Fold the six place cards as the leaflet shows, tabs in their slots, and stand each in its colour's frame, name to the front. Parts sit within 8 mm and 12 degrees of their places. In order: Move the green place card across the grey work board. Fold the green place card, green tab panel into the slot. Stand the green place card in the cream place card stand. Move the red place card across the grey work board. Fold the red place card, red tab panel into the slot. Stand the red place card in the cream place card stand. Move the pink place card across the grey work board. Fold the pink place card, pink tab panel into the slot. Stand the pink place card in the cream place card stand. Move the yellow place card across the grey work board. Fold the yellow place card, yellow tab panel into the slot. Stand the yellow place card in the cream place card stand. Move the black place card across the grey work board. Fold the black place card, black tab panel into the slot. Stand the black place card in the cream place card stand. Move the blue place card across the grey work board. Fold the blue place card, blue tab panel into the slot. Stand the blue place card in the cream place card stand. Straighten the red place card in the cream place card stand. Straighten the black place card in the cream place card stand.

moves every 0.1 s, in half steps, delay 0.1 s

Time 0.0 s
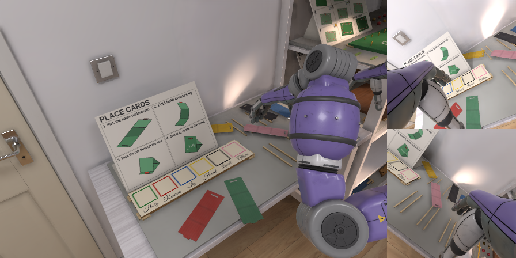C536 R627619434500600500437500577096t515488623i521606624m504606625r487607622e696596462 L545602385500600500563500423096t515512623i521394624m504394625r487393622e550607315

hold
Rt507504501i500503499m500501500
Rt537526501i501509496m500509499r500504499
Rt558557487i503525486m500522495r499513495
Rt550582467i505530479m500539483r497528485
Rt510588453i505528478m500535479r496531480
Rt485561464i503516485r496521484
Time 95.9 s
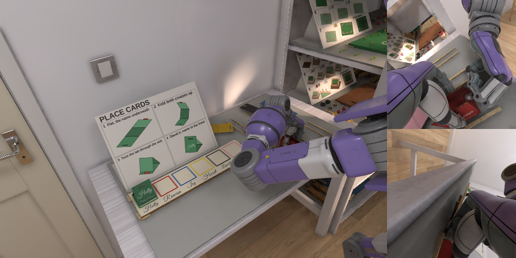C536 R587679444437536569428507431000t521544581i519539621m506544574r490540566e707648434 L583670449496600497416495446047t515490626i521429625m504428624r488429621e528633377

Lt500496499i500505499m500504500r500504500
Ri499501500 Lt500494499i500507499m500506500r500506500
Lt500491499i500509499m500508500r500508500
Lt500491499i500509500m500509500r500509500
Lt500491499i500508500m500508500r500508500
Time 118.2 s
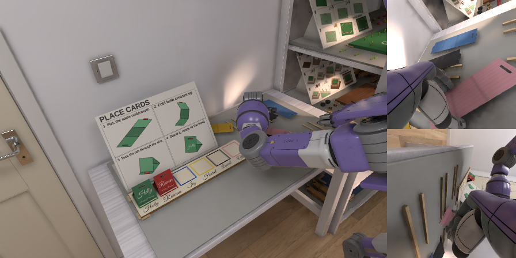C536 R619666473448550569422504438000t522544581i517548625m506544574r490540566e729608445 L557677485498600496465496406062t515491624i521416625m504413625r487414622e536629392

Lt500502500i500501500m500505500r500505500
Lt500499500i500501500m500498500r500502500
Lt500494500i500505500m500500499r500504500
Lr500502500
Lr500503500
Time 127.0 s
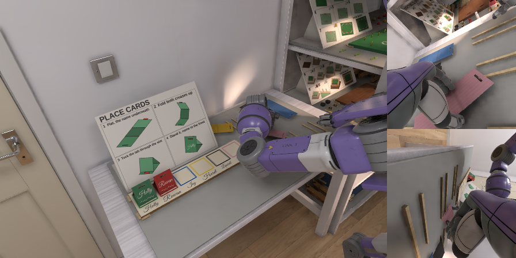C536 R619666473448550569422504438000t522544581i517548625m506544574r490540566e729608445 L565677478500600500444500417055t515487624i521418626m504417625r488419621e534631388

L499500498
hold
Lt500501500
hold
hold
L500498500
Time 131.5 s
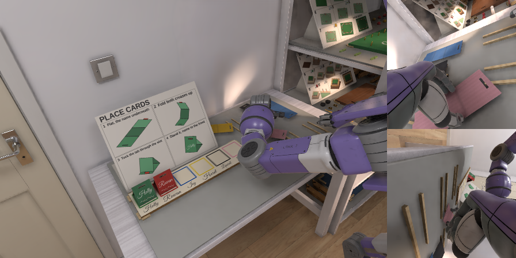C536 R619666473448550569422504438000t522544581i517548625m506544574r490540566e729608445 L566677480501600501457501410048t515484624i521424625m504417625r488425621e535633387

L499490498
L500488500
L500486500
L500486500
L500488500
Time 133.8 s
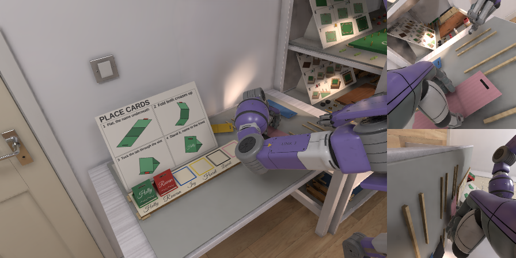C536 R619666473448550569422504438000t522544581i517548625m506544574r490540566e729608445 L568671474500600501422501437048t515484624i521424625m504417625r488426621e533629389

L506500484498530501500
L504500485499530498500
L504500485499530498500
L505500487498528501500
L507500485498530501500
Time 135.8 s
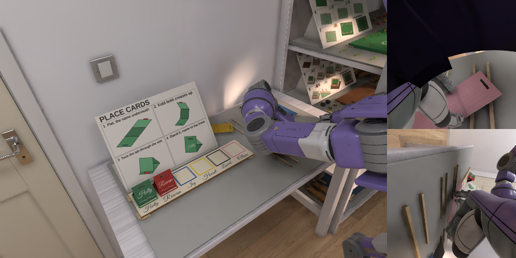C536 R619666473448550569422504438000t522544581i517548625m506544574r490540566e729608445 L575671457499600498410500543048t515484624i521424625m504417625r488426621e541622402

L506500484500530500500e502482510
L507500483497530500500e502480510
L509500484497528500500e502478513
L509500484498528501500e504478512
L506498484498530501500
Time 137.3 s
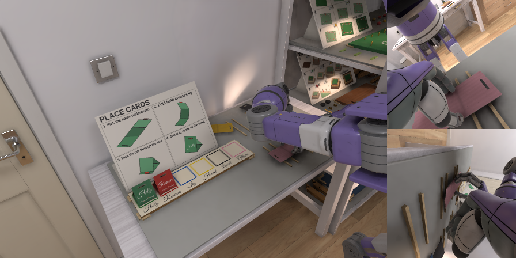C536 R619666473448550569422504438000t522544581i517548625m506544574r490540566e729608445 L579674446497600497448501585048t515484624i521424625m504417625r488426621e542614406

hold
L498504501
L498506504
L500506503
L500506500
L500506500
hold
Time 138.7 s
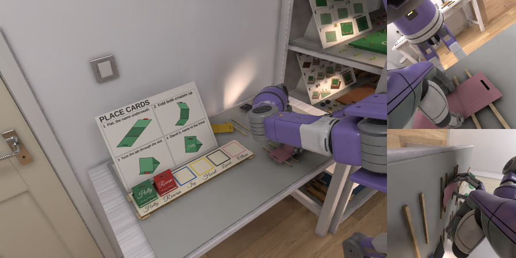C536 R619666473448550569422504438000t522544581i517548625m506544574r490540566e729608445 L579676447497600497448501585052t515486624i521420625m504418625r488420621e543615407

Lt500503500
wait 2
Lt500505500i500495500m500495500r500495500
L500498500t500506500i500494500m500494500r500494500
hold
L500498500
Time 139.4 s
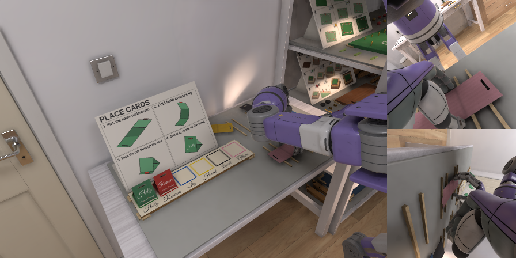C536 R619666473448550569422504438000t522544581i517548625m506544574r490540566e729608445 L579676447497600497448501585065t515493624i521413626m504413625r487413621e543615407

Lr500499500
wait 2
L502494499
L502488499
L502476499
L502466499500496500500i500499500m500499500r500499500
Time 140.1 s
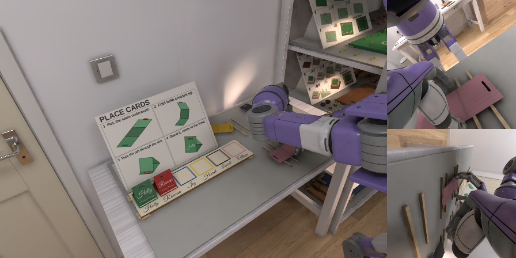C536 R619666473448550569422504438000t522544581i517548625m506544574r490540566e729608445 L579674447497600497448501585070t515496624i521411625m504411625r487410621e542614407

L501466502501488502500
L501472502501480502500t500501500i500498500m500498500r500499500
L500480503501474502500m500499500r500499500
L500486503502468503500t500502500m500499500r500498500e480490485
L500486503502466503500m500499500
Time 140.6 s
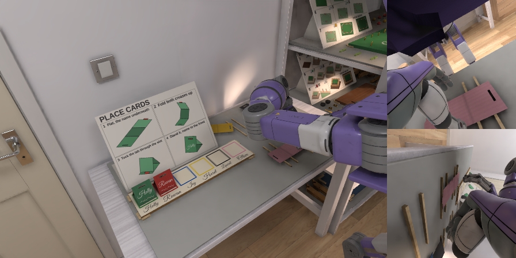C536 R619666473448550569422504438000t522544581i517548625m506544574r490540566e729608445 L580666447496600498437499577072t515496624i521410625m504409625r487409621e538612405

L500486503502466503500t500502500i500499500m500498500
L500488503502468503500
L501486502502468503500t500502500i500498500r500499500
R498500497 L501486502502466503500t500501500m500499500
R495500489 L501486502504466502500t500502500i500498500m500499500r500498500
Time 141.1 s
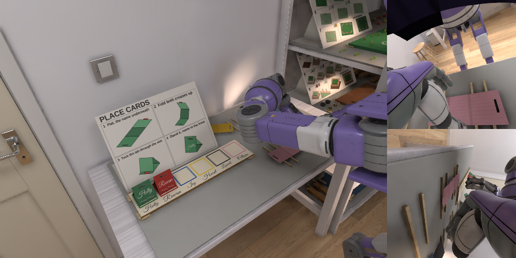C536 R619666473448550569422504438000t522544581i517548625m506544574r490540566e729608445 L580663448493600498418495557075t515498624i521409626m504408625r487408621e533610400

R490500478503498500500 L500486503504468502500t500501500m500499500
R487502468 L500486503501468502500t500501500i500498500m500498500r500498500e480488482
R484504460504498502500 L501484502501468502500t500501500
R481504455 L501484502502466503500m500498500
R479504456504498502500 L501486502502466503500t500501500r500499500
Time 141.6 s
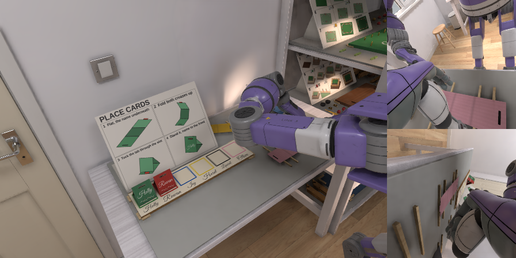C536 R616667466446548569423505437000t522544581i517548625m506544574r490540566e728613443 L580659448491600498403492525080t515500624i521406626m504406625r487405622e527608395

R479504459 L500488503502468503500t500502500i500499500m500499500r500498500
R479506459503498500500 L500488503502468503500t500501500
R474506459504498502500 L500488503504468502500t500502500i500498500m500499500
R465508461505496504500 L501488504504466502500t500501500
R456508465505494504500 L502488503502468503500t500502500i500498500m500498500r500498500
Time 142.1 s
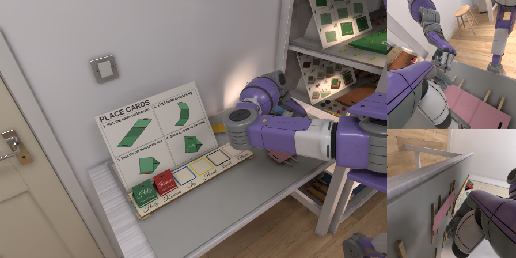C536 R610668455445545570423506436000t522544581i517548625m506544574r490540566e726624439 L580655449488599497401488493083t515503624i521404626m504404625r487403622e523607390

R448510468505494504500 L506488505500470507500m500498500e493480497
R445512470507494503500 L513492508500470510500t500502500i499498500m500497500r500497500
R447510473507494503500 L524498513496474515500t500503500i499497500m500497500r500497500
R450510474505494504500 L534504518492478520500
R460512481502496503500 L540506519489480522500t500504500i500496500m500496500r500496500
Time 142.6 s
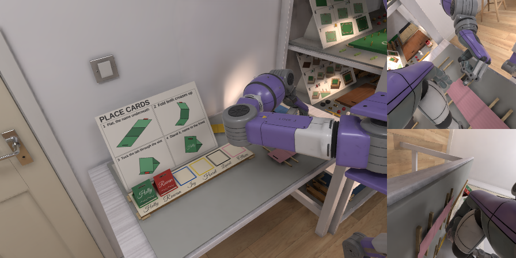C536 R596670446440539570427507432000t522544581i517548625m506544574r490540566e715640437 L582653451481598493408480466090t515506624i521400625m504401625r487400622e523602391

R469514490501496502500 L543508519489480522500t500502500i500498500m500497500r500498500
R476514497 L538506520490480521500t501504499i500497499m500495500r500495500
R483514500 L533504516492482520500t501502500r500497500
R490510500 L522502511493488515500t500503499i500497499m500497500r500497500
R496508501500500500500 L513502505496494508500
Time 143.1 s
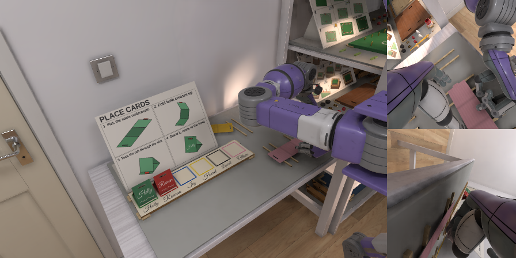C536 R588673444438537569428507431000t522544581i517548625m506544574r490540566e707647436 L591654455466592479421460454096t515510624i521396625m504396625r487395622e535598406

L506500501500498503500
hold
hold
hold
R500502500
R500504500
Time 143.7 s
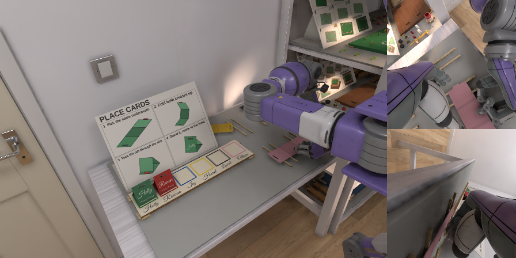C536 R587675444438537569428507431000t522544581i517548625m506544574r490540566e707647436 L594654456462589476425455451096t515513623i521394624m504394625r487393622e538597408

R502506499
R502508499
R500508500
R500508500
R498506501
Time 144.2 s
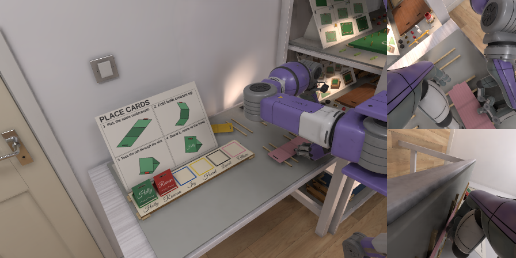C536 R587677444438537569428507431000t522544581i517548625m506544574r490540566e707648435 L594654456462589476425455451096t515513623i521394624m504394625r487393622e538597408

R500504503
R500506503
R500506500
R500506500
R500508500
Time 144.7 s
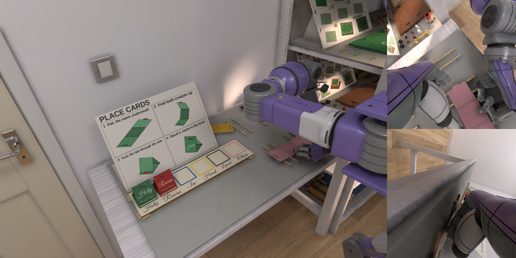C536 R587677444437536569428507431000t522544581i517548625m506544574r490540566e707648435 L594654456462589476425455451096t515513623i521394624m504394625r487393622e538597408

R500510500
R500510500
R503510500
R503510500
hold
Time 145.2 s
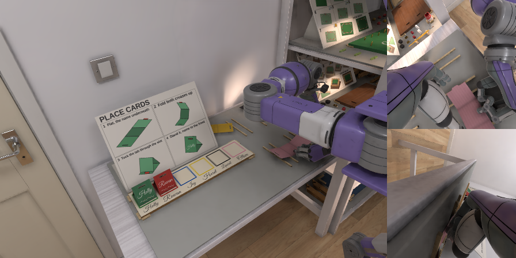C536 R587678444437536569428507431000t522544581i517548624m506544574r490540566e707648434 L594654456462589476425455451096t515513623i521394624m504394625r487393622e538597408

hold
hold
hold
hold
hold
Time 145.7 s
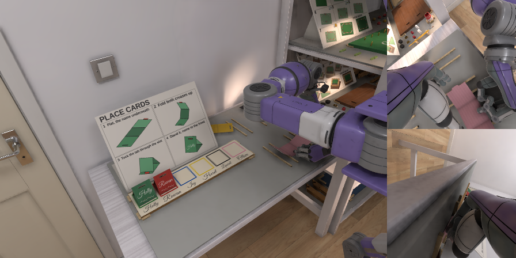C536 R587679444437536569428507431000t522544581i517548625m506544574r490540566e707649434 L594654456462589476425455451096t515513623i521394624m504394625r487393622e538597408

hold
hold
hold
hold
hold
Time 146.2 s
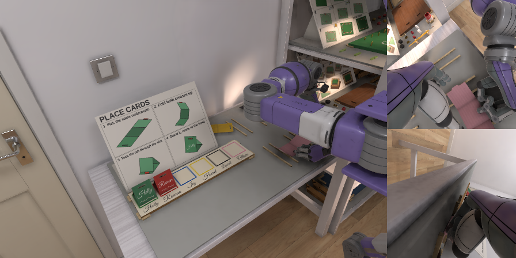C536 R587679444437536569428507431000t522544581i517548625m506544574r490540566e707649434 L594654456462589476425455451096t515513623i521394624m504394625r487393622e538597408

L501506502t500499501i500501501
L501512502498500501500t500497501i500503501m500502500r500502500
L502524503498500504500
L503536505498500504500t500497501i500502501m500502500r500502500e513510508
L506542501498500504500m500502500r500502500
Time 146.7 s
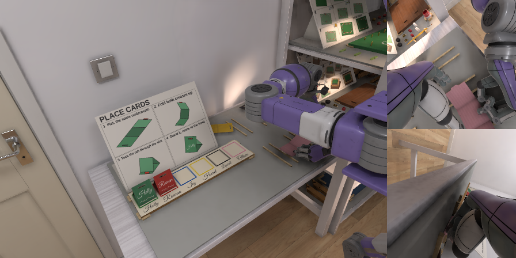C536 R587679444437536569428507431000t522544581i517548625m506544574r490540566e707649434 L594658456460588475426453452096t515510624i521396625m504396625r487395622e539598409

L504540499
L500538500500500503500
L497530500497500502500
L493518497
Ri500501500 L489510495
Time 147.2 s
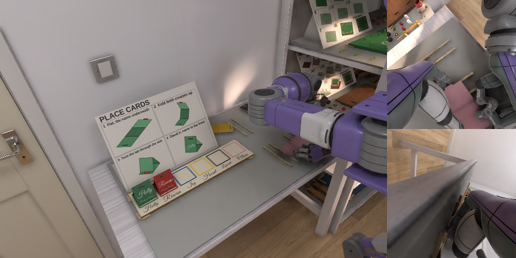C536 R587679444437536569428507431000t522544581i517548625m506544574r490540566e707648434 L594667456458587473427450453096t515509624i521397625m504397625r487397622e542603410

L487502492
L486494490
Ri500503501 L486488490
Ri500502501 L486484490500500500500i500503501
Ri500503501 L483484490502500499500
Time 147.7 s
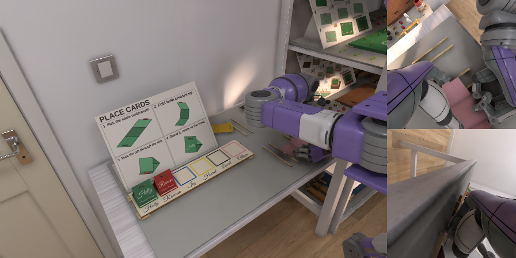C536 R587679444437536569428507431000t522544580i517547624m506544574r490540566e707648434 L591666454459587473427451453096t515509624i521396625m504397625r487397622e539602408

L482484488503500498500i501503501
Ri500501500 L481486487502500496500i501503501
L481490487502500496500
Ri500499500 L480494485504500495500e474492477
L478496486503500493500i500501500
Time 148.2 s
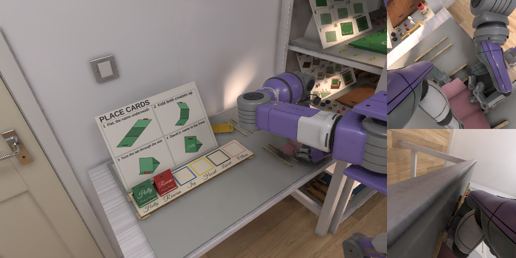C536 R587679443437536569428507431000t522544581i517548624m506544574r490540566e707648434 L586663450461589476425454451096t515509624i522399626m504397625r487397622e533601403

Ri500501500 L478500486504500492500
Ri500501500 L479502488504500492500
L479504488506500491500i499500500
Ri500499500 L479506488506500488500i499500500
Ri500499500 L478508489508500487500i499500500
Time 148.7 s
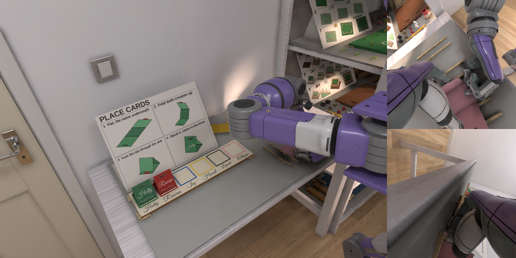C536 R587679444437536569428507431000t522544581i517549624m506544574r490540566e707648434 L581663447469593480422463449096t515509624i521398625m504397625r487397622e526601395

Ri500498500 L478510489508500487500
Ri500501500 L479514488510500486500
Ri500501500 L480516489510500483500
L483518490510500483500i500499500
Ri500503501 L484516491510500486500
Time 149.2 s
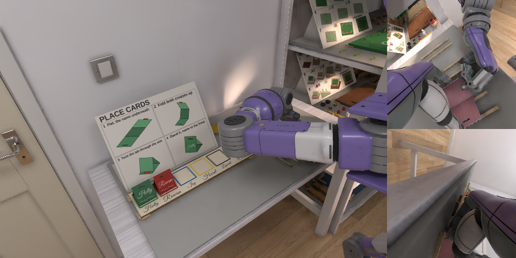C536 R587679444437536569428507431000t522544580i517547624m506544574r490540566e707649434 L576666444482598489418479447096t515509624i521398625m504397625r487397622e519606382

hold
L497504500500500497500i500501500
Ri499503501
hold
L500500500502500499500
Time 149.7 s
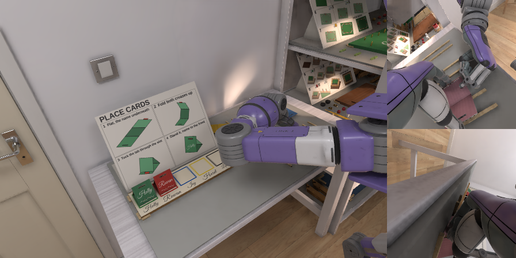C536 R587679444437536569428507431000t522544581i517548624m506544574r490540566e707649434 L574668443488599492417485446096t515509624i521398625m504397625r487397622e517609377

L497506500505500494500
L494510499508500487500
L496510498510498483500
L500506500510498483500
L504502502508500487500
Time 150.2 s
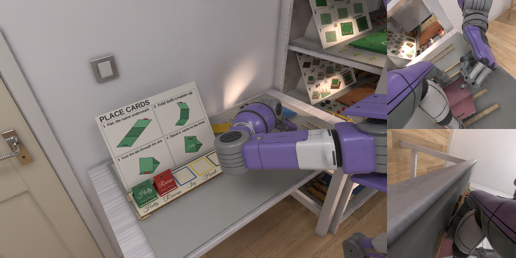C536 R587679444437536569428507431000t522544581i517548625m506544574r490540566e707648434 L574670443497600498416497445096t515509624i521398625m504397625r487397622e515611372

L506496505508500490500
L510490508504500492500
L515488507504500495500e500494507
L516490509502500499500
L517492510498500501500
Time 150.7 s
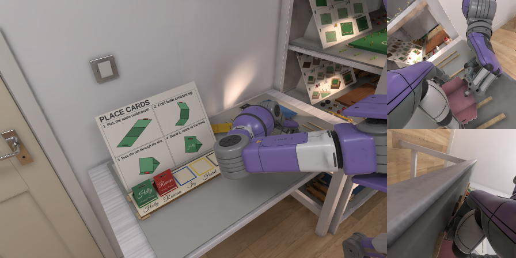C536 R587679444437536569428507431000t522544581i517548625m506544574r490540566e707649434 L577668445505600504417506445096t515510624i521398625m504397625r487397622e515613370

L516496513496500505500
L519502513494500509500t501498501
L519506513492500510500
L516506513494500509500t501497501
L510506508497500507500
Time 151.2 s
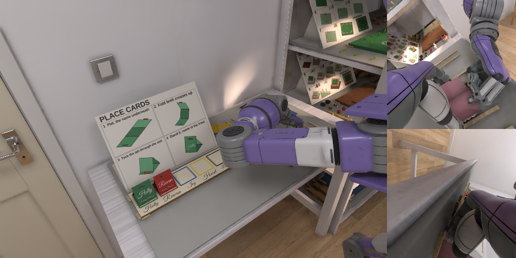C536 R587679444437536569428507431000t522544581i517548625m506544574r490540566e707649434 L582667448499600499416499445096t515511623i521398625m504397625r487397622e518611378

L508506504498500504500t500496501
hold
hold
Li500504500m500502500r500502500
Lt500501500i500506500m500505500r500505500
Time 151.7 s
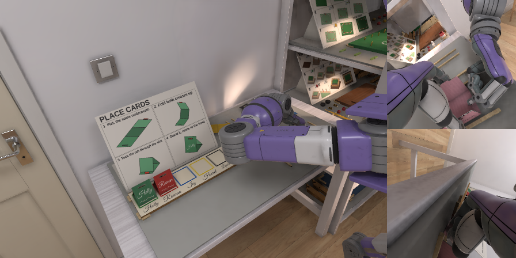C536 R587679444437536569428507431000t522544581i517548625m506544574r490540566e707649434 L583668449496600497416495445094t515507624i521398625m504397625r487397622e519611381

Li500508500m500507500r500507500
Lm500511500r500511500
Li500507500m500512500r500512500
L500502500i500511500m500512500r500512500
L500504500t500498501i500501501m500499500r500504500
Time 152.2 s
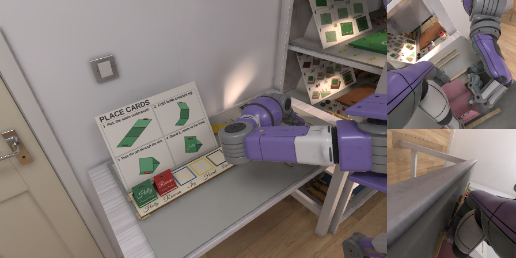C536 R587679444437536569428507431000t522544581i517548625m506544574r490540566e707649434 L583668449496600497416495445085t515508624i521408625m504409625r487409622e519611381

L500506500t500493502i500500501m500496500
Lt500489503i500501501m500497500
L500504500t500489502i500504500
L500504500t500492501
L500506500i500502499m500501499
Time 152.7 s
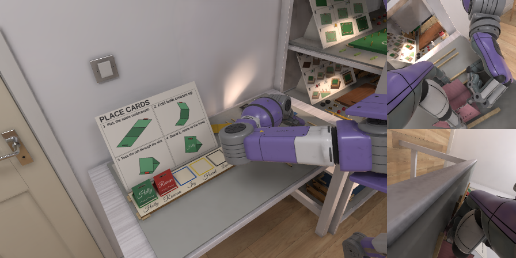C536 R587679444437536569428507431000t522544581i517548625m506544574r490540566e707649434 L583669449496600497416495445070t515497627i521414626m504411626r487413622e519612381

L500506500t500497500i500502500m500502500r500501500
Lt500497500i500503500m500503500r500502500
L500502500t500497499i500503500m500503500r500503500
hold
Lt500498499i500503500m500502500r500503500
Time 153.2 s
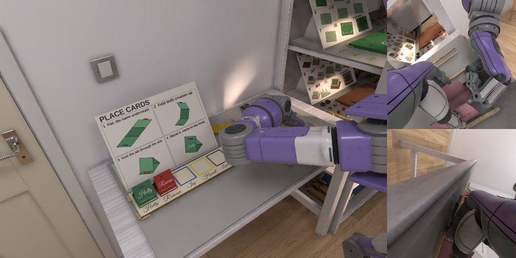C536 R587679444437536569428507431000t522544581i517548625m506544574r490540566e707649434 L583670449496600497416495445062t515492626i520417626m504414625r487416622e519612381

Lt500496500i500505500m500504500r500504500
Lt500495499i500505499m500505499r500505500
Ri500501500 Lt500495499i500505499m500505500r500504500
Lt500495499i500505499m500504500r500505500
Lt500492499i500508500m500507500r500507500
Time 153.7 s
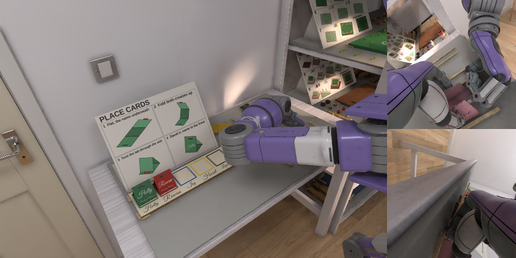C536 R587679444437536569428507431000t522544581i517548625m506544574r490540566e707649434 L583670449496600497416495445051t515487625i520423625m504420625r487421622e519612381

Ri499503501 Lt500492499i500508500m500507500r500508500
Ri499504501 Lt500491499i500508500m500508500r500507500
Lt500492499i500508499m500507500r500507500
Ri500503501 Lt500492499i500508499m500507500r500507500
Ri500499500 Lt500493499i500507499m500506500r500507500
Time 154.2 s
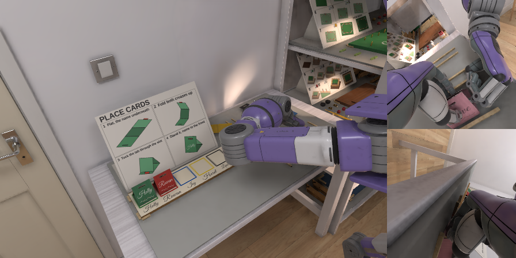C536 R587679444437536569428507431000t522544581i517549625m506544574r490540566e707649434 L583670449496600497416495445030t515477624i520433625m504431625r487433622e519612381

Ri499504501 Lt500493498i500506499m500506499r500506500
Ri500502501 Lt500494499i500505499m500505499r500505500
Ri500499500 Lt500499500i500503500m500503500r500504500
Ri500502501 Lt500502501r500503500
Ri500499499 Lm500501501r500503500
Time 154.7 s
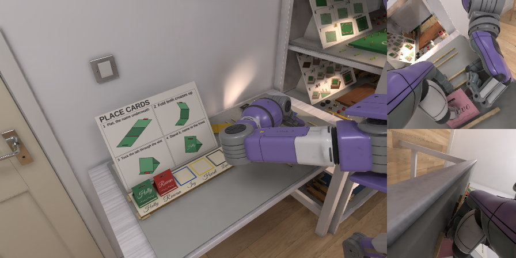C536 R587679444437536569428507431000t522544581i517548625m506544574r490540566e707649434 L583670449496600497416495445017t515471623i520440624m504438624r487441622e519612381

hold
Ri500498499 Li500501500m500501500r500503500
Ri500503501 Lt500501501m500501500r500502499
hold
Ri500501500 Li501501501m500501500r500502499
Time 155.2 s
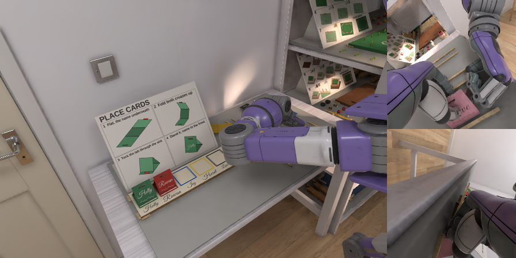C536 R587679444437536569428507431000t522544581i517549624m506544574r490540566e707649434 L583670449496600497416495445019t515474624i520441624m504440625r487444622e519612381

Lt500499500m500502500r501500500
Ri501495498 Li500502500
Ri501494498 Lt500498500i500502500m500502500
Ri501493497
Ri501496499
Ri501495498
Ri501495498
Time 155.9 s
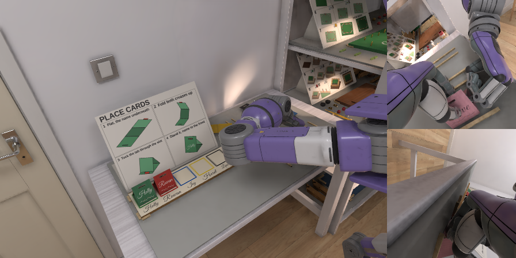C536 R587679443437536569428507431000t522544581i518546623m506544574r490540566e707649434 L583670449496600497416495445017t515474625i521442626m504441625r488444622e519612381

Ri501492497
hold
Ri502492496
Ri502492496
Ri501494497
Ri499499499 L501502502t500499500
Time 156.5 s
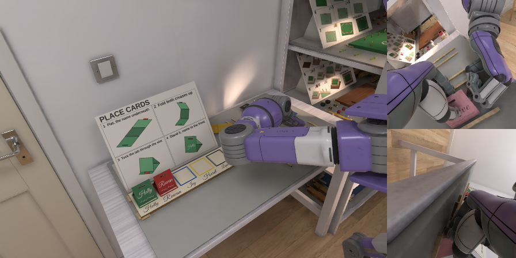C536 R587678443437536569428507431000t521544580i520539621m506544574r490540566e707649434 L583670449496600497416495445017t515473625i521442626m504441625r488444622e519612381

Ri500499500 Lt500501500i500499500m500499500
Lt500501500i500498500m500498500r500498500
Ri499502501 L501500502t500501500
Ri500500499
Ri500501500
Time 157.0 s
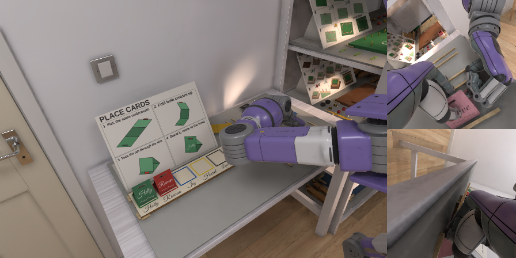C536 R587679444437536569428508431000t521543581i519537620m506544574r490540566e707649434 L584670449496600497416495445020t515475625i521441626m504440625r488443622e520612381

Ri499504502
R500504500i498506503
hold
Ri498506503
hold
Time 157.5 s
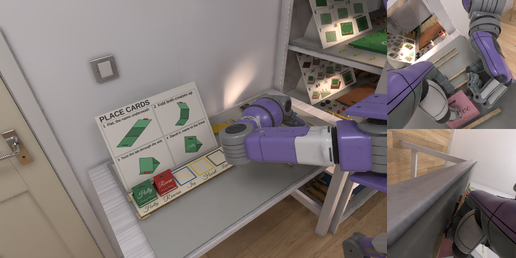C536 R587679444437536569428508431000t522544581i519539621m506544574r490540566e707649434 L584670449496600497416495445021t515476625i521440626m504440625r488442622e520612381

Ri498506502
Ri498506502
Lt500491499r499497500
Lt500492499i500503500m500501500r499502500
Lt500490498i499505498m500502499r500504500
Ri498504502 L501502502i499506498
